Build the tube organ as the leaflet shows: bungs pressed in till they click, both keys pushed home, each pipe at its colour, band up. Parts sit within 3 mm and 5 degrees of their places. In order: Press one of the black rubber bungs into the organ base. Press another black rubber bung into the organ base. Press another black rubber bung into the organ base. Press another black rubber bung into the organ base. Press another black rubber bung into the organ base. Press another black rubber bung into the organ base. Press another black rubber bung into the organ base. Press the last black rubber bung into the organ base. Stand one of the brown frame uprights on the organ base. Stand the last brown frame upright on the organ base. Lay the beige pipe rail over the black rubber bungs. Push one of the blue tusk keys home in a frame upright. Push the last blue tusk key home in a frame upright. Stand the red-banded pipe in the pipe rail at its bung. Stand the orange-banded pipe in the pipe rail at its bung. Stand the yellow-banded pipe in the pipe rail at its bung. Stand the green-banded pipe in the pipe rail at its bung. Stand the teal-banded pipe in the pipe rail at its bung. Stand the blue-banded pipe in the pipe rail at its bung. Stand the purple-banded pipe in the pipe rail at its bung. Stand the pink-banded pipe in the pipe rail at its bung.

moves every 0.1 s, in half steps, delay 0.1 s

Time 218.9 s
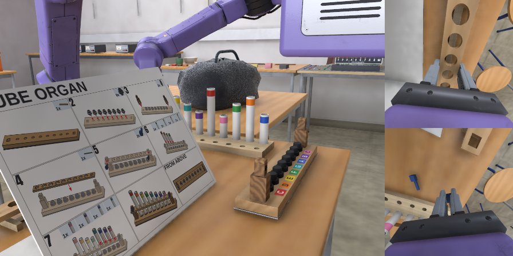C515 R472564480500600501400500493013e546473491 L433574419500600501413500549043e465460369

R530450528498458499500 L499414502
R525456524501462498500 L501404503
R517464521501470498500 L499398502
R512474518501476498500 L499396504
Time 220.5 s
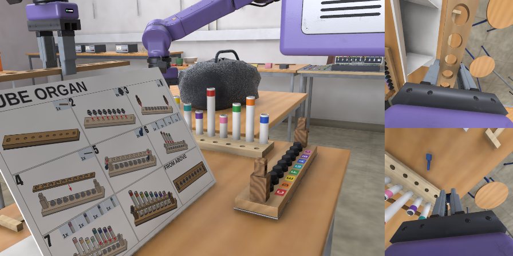C515 R478554486501600501407501464013e553464498 L434514418500600501413500549043e473424353

L499452497
L499464497
hold
L501488498
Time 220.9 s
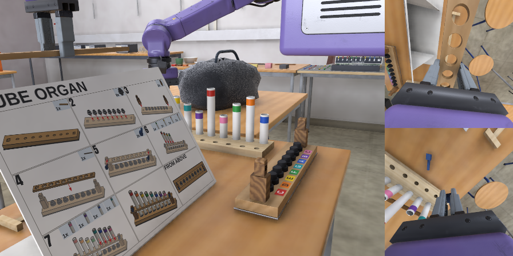C515 R477554486501600501407501464013e553465498 L434506418500600501413500549043e475420351

hold
hold
hold
B499500500
B491500500
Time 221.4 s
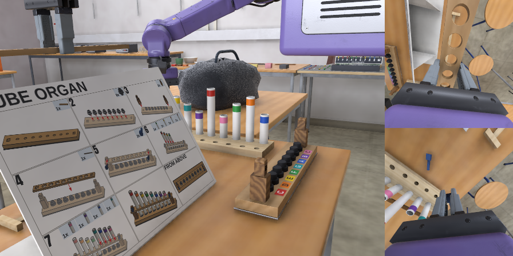C515 R477554486501600501407501464013e553465498 L434505418500600501413500549043e476420351

B477500500
B461500500
B449500500
B443500500
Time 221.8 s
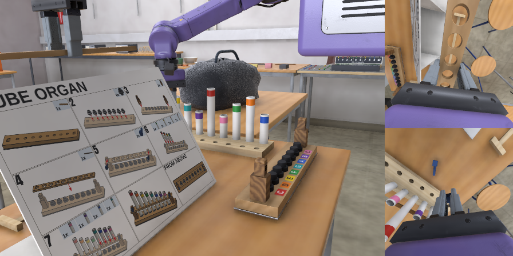C515 R485555481501600500407501464013e560465493 L442506413501600500413501549043e482420347

B443500501
B450500501
B462500500
B479500500
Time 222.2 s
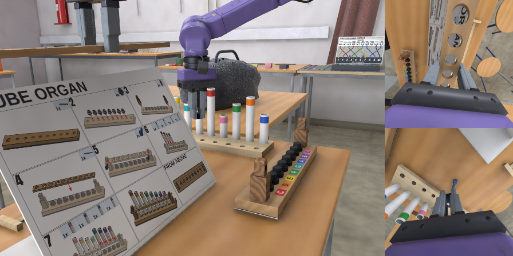C515 R505553468500600501407500464013e578464481 L462505399500600501412499548043e501420334

L494504505
hold
hold
hold
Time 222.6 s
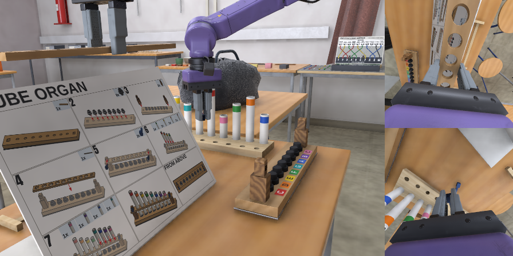C515 R507554467501600501407501464013e582464478 L464506398501600501412500548043e505420331

hold
hold
hold
hold
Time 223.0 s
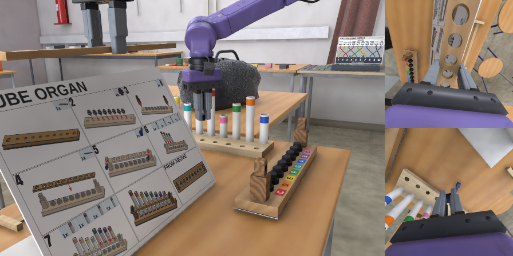C515 R507554467500600501407501464013e582465478 L464505398500600501412500548043e505420331

R511500498500496500500
R526496491500494500500
R546490486500488500500
R561486479500484500500
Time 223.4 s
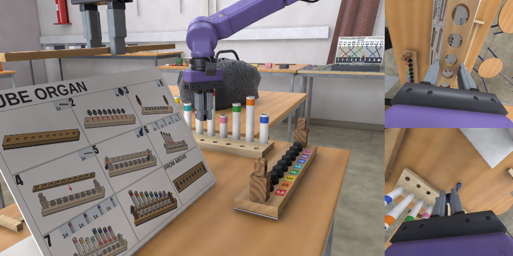C515 R509554466500600501407501462013e583464479 L464506398501600501412500548043e505420331

R580482472500478500500
R590478468500476500500
R574482473498482499500 Le486514485
R547488481 Le472530471
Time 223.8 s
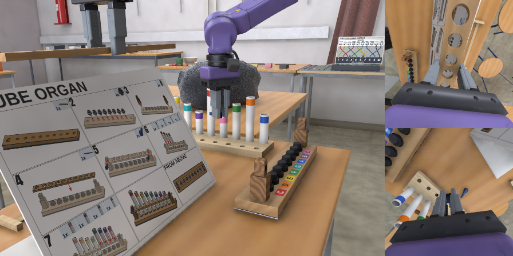C515 R520551462499600501412500452013e591460484 L464505398501600501413500548043e505420331

Le460546460
Le457556456
Le456562458
R503500499500498500500 L500500500e460564463
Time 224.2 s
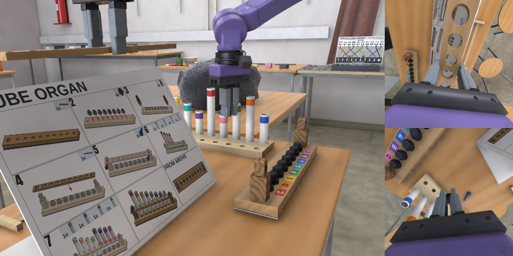C515 R524550461500600501413500450013e595458486 L464505398501600500413500549043e501425327

R531494494500492500500 L507498500
R565488487500484500500 L516500499e483528479
R594484480500478500500 L528502498
R610482478500474500500 L544504496
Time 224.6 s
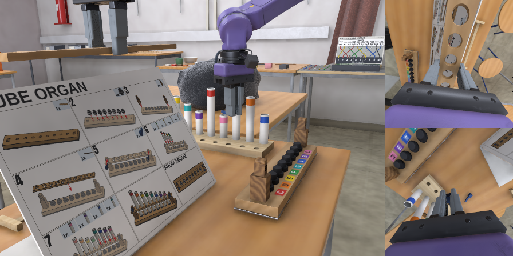C515 R529549460500600501416500446013e597457487 L465506398501600501412500548043e496433322

R615484485500472500500 L557504495
R614482496501474498500 L568506493500502500500
R614486511499476497500 L581510492
R614488525499480497500 L592514493
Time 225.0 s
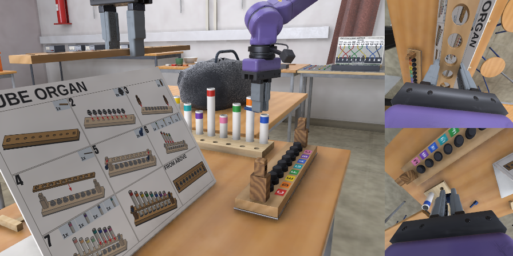C515 R546546458499600501424500435013e611453492 L473507397500600501413500549043e496432319

R613492537499480497500 L602518497e508486491
R611496543498482499500 L607520503
R607500549500484500500 L607528511498502499500
R602504556501486498500 L606534519
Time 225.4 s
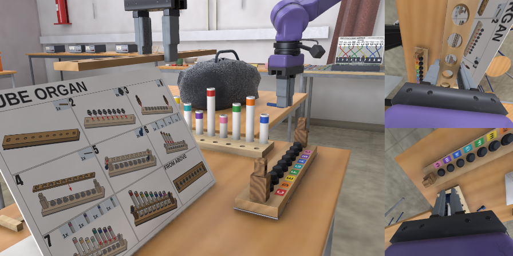C515 R563545464499600501431500427013e630453494 L488509397500600501413500549043e498429317

R594514565501488498500 L601542526
R588522573501488498500 L598546531
R576528572 L594546536e505502559
R567530568501494498500 L591546536501500498500
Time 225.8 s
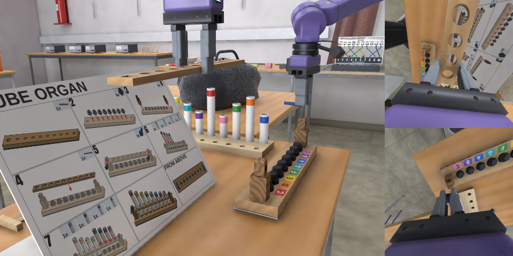C515 R577547474499600500436500423013e651460491 L503516401500600500413500550043e499427323

R552526555499496497500 L591546541
R539522546 L588546541
R524514531501498498500 L587546543
L587546543
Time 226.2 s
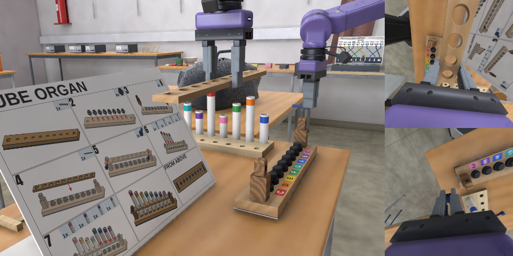C515 R585551482499600500438500421013e664469485 L517523408501600500413500549043e500428334

R507504507 L587546543e524514582
L584548544
L582550547
L582550554
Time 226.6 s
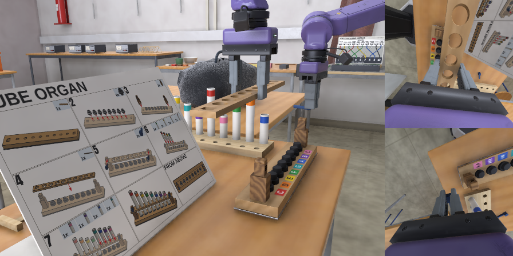C515 R586551484500600501439500421013e665470484 L530530414501600500413501549043e504429347

L581548558e542534587
L582542561
L574536561e539540573
L567530558e534544563
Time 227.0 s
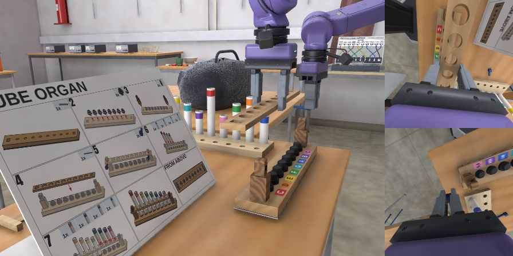C515 R586552484500600501439500421013e666470484 L542537423501600500413501550043e510434361

L554526552
R500500500 L544524545
L534520536
L526516525
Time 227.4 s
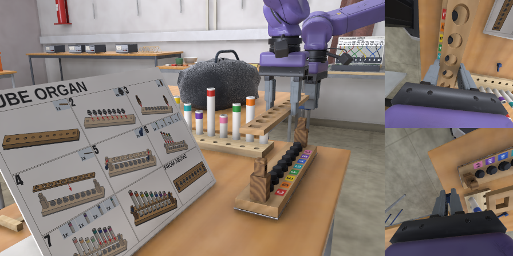C515 R586551484500600501439500421013e666471484 L551542431501600500413501550043e515440370

L517510517
hold
hold
hold
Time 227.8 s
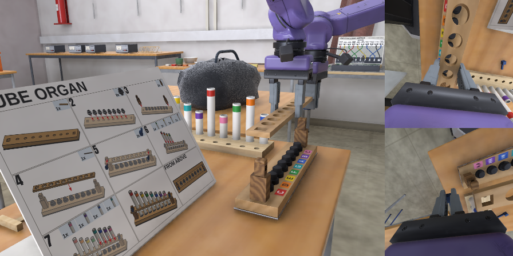C515 R586551484500600501439500421013e666471484 L554544434501600500413501550043e518442373

hold
L500502500
L500506500
L501512498
L501518498
L502526497
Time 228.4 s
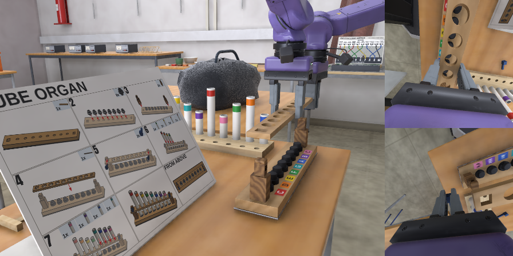C515 R586551484500600501439500421013e666471484 L554544434501600500413501550043e519443374

L504530498e502522508
L503532499
L503532499
L502530501
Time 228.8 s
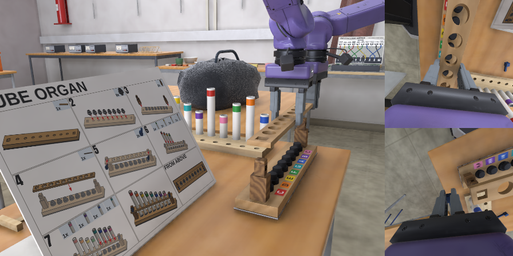C515 R586551484500600501439500421013e666471484 L554549434501600500413501550043e519445375

L500526500
L501520498
L501514498
L501508498
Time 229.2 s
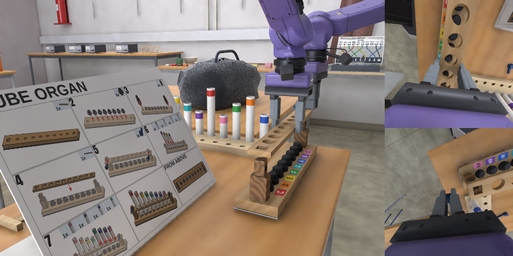C515 R586551484500600501439500421013e666471484 L554553434501600500413501550043e519448376

hold
hold
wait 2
L500502500
L498502499
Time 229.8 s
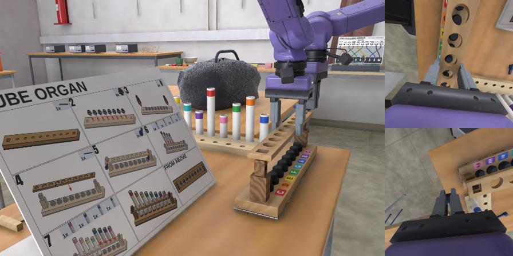C515 R586551484500600501439500421013e666471484 L555554434501600500413501550043e520449376

L497506501
L497506501
L497510501
L498510499e493516500
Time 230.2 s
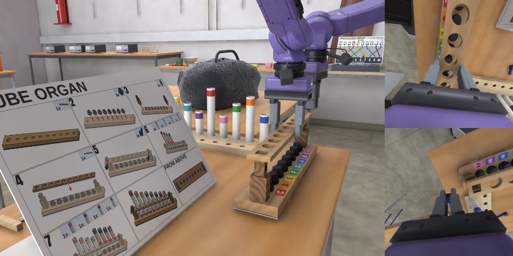C515 R586551484500600501439500421013e666471484 L554555434501600500413501550043e520449377

L498512499500502500500
L500512500e485528497
L500512500
L500512500
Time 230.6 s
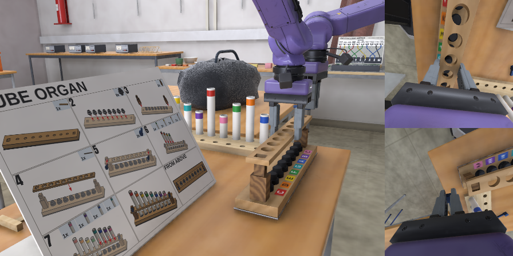C515 R586551484500600501439500421013e666471484 L554557434501600500414501550043e519451377

L500510500
L500512500
L500512500
L500512500
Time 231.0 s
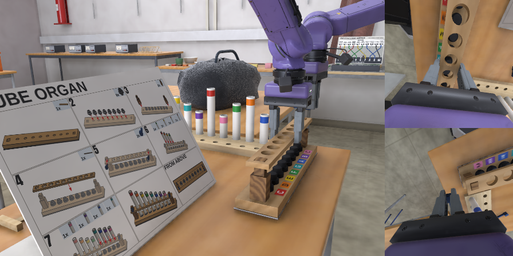C515 R586551484500600501439500421013e665470484 L554559434501600500414501550043e518454377

L499510497
L499510497
L499510497
L501512498
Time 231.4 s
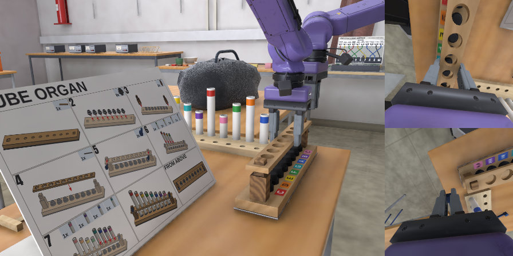C515 R586551484500600501439500421013e665470484 L554560434501600500414501550043e518455377

L501512498e497516501
L500512500
L500512500e491526496
L501512503
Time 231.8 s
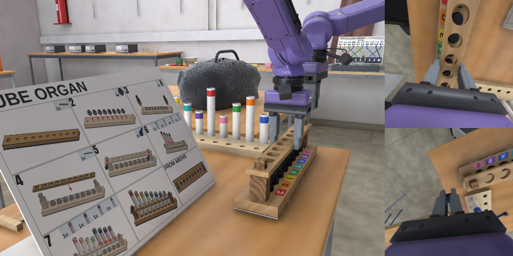C515 R586551484500600501439500421013e666470484 L554562434501600500414501550043e518457377

L502512501e492526497
L500500500e500500500
hold
hold
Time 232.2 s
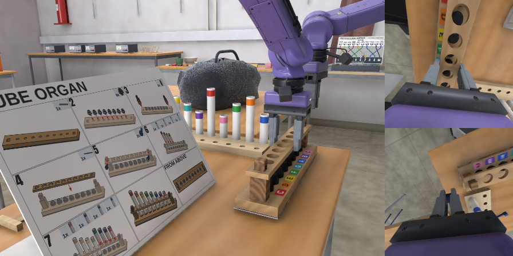C515 R586551484500600501439500421013e666470484 L554563434501600501413500550043e517459377

hold
hold
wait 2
L502500501
hold
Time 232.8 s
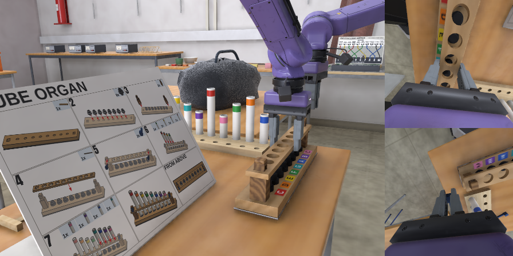C515 R586551484500600501439500421013e666471484 L554563434501600500413500550043e517459377

hold
hold
hold
L501502498
L501506498
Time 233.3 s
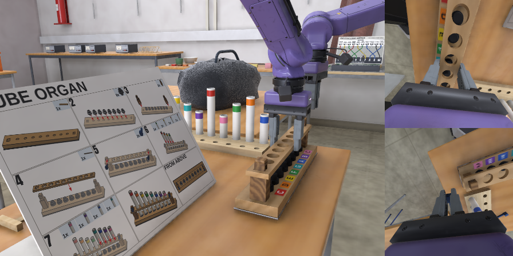C515 R586551484500600501439500421013e666471484 L554563434501600500413500550043e517459377

L501510498
hold
L502512501
hold
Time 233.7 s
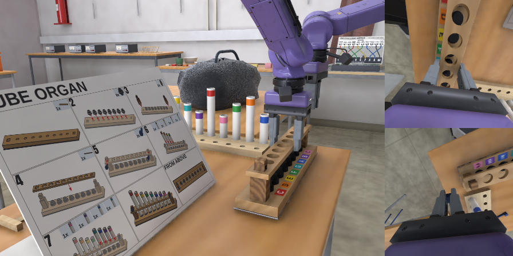C515 R586551484500600501439500421013e666470484 L554563434500600501413500550043e518458377

hold
hold
L502510501
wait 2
R504502498500498500500
R508504491
R517506483500494500500
R524506475500492500500
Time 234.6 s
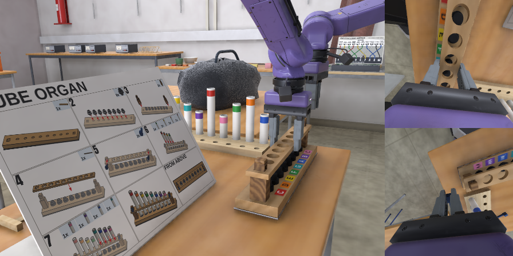C515 R587551483500600501439501421013e666471484 L554563434500600501413500550043e518458377

R533508467500490500500
R538510458500488500500
R536514452498488499500
R528518446498488499500
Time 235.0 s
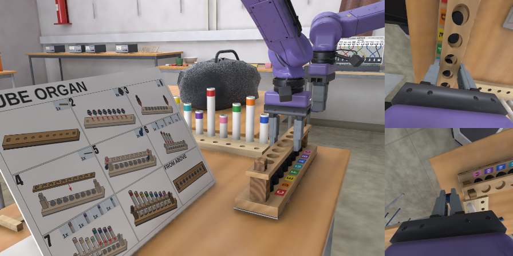C515 R592553478499600501444500417013e673477478 L554563434500600501413500550043e518458377

R510522444498488499500
R494526442500490500500 L502512501
R485524448500492500500
R480522455499492502500
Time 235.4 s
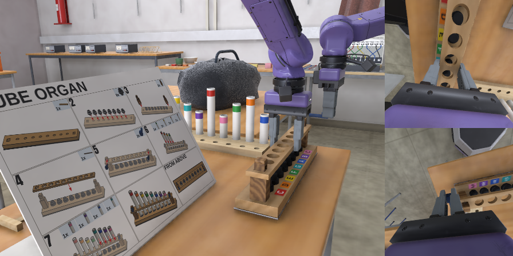C515 R594555470500600501448501415013e673476478 L554563434500600501413500550043e518459377

R481516468
R484514474
hold
hold
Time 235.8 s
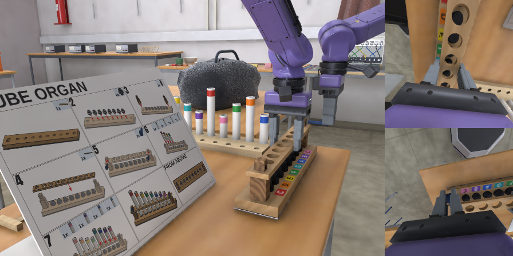C515 R591558464499600501451500413013e666471484 L554563434500600501413500550043e518458377

hold
hold
R499502502
hold
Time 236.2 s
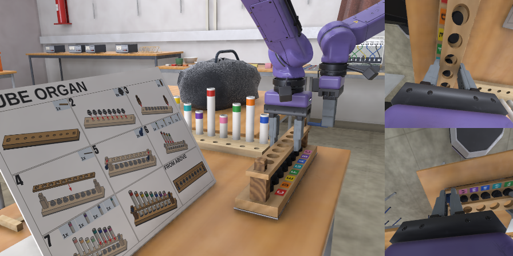C515 R591559463499600500451500413013e664470485 L554563434500600501413500550043e518458377

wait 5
R499502504
hold
hold
hold
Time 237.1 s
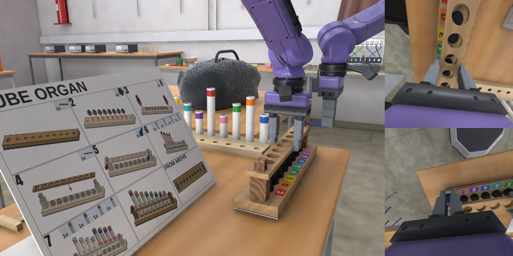C515 R590559463499600500451500413013e664469485 L554563434500600501413500550043e518458377

hold
R499502502
R499504502
R497506501
R494508501500498500500
R492508502
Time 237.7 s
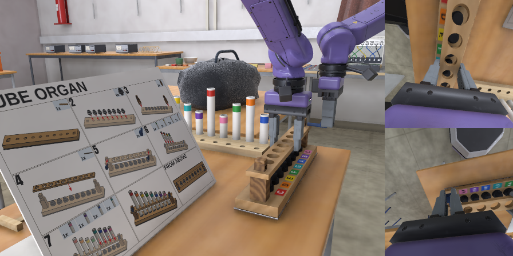C515 R590559463499600500451500413013e663469486 L554563434500600501413500550043e518459377

R491506503
R489504505
R502502501
hold
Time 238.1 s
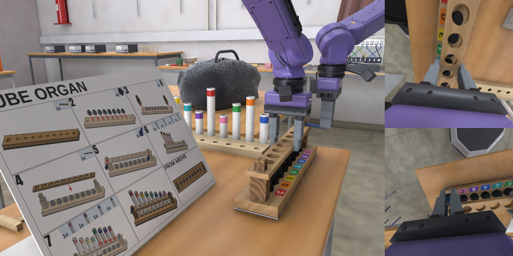C515 R589560463498600501452500412013e660467487 L554563434500600501413500550043e518459377

hold
hold
R502502501
hold
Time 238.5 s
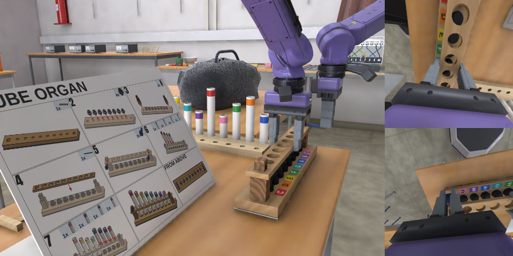C515 R590560463498600501452500412013e661468487 L554563434500600501413500550043e518459377

R499504502
hold
hold
hold
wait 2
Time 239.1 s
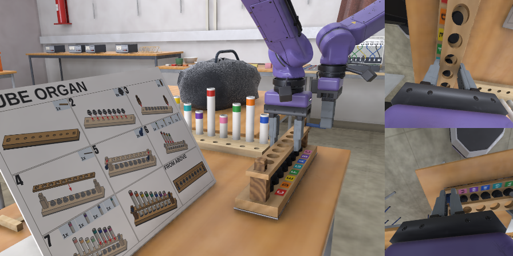C515 R590560463498600501452500412013e661468487 L554563434500600501413500550043e518459377

R499502502
R499500502
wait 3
R498500503
hold
R495500504
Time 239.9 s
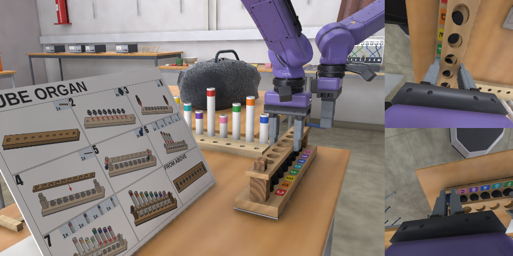C515 R590560463499600501452500412013e661467487 L554563434500600501413500550043e518459377

R495500504
R492500504
R494500505
R491500506
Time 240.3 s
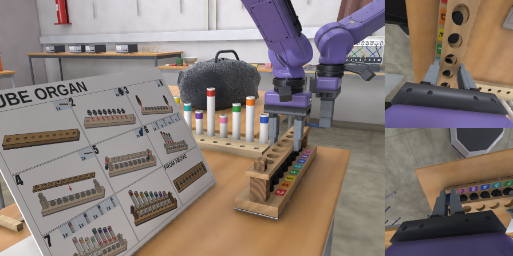C515 R589559463499600500452500412013e660467488 L554563434500600501413500550043e518459377

R487502508
R487502508
R490502508
R491502506
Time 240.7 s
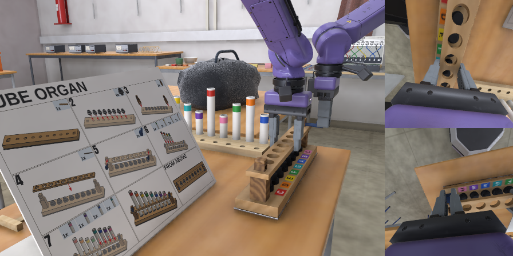C515 R588559464499600501451500413013e657465489 L554563434500600500413500550043e518459377

R491502506
R491502506
R490502508
R489502509
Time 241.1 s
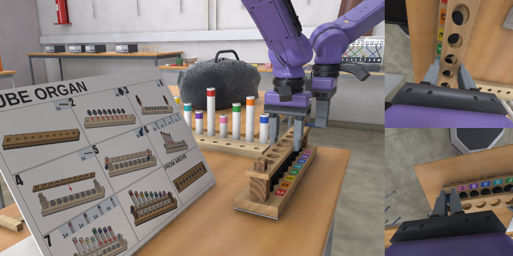C515 R587560464499600501452500413013e655464489 L554563434500600500413500550043e518459377

R489500509
R490500508
R492500509
R493502507
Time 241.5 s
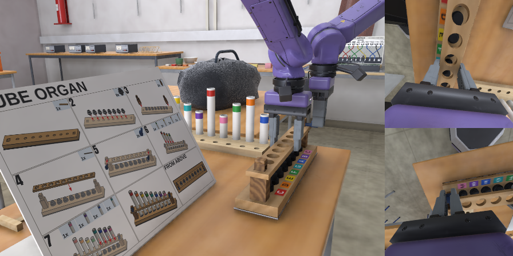C515 R585560465499600501452500412013e653463490 L554563434500600500413500550043e518459377

R493502507
R493502507
R491502506
R491502506
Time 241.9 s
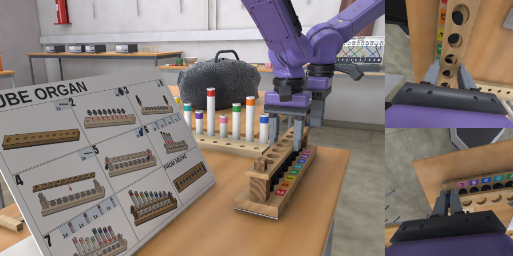C515 R584560466499600501452500412013e652462491 L554563434500600500413500550043e518459377

R491502506
R493502507
R494502505
R494502505
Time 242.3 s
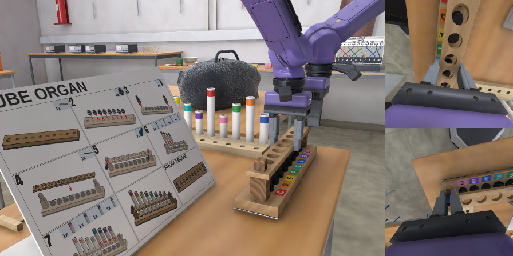C515 R583560467499600501452500412013e650461491 L554563434500600500413500550043e518459377

hold
R495502504
hold
hold
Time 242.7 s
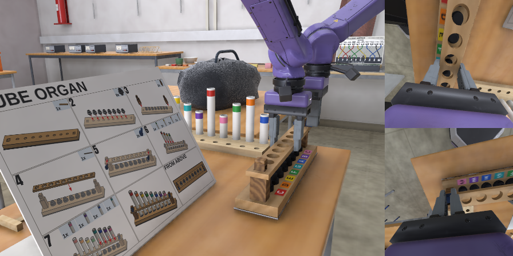C515 R582560467499600501452500412013e649460492 L554563434500600500413500550043e518459377

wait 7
R498502503
hold
R497502505
hold
R494504505
hold
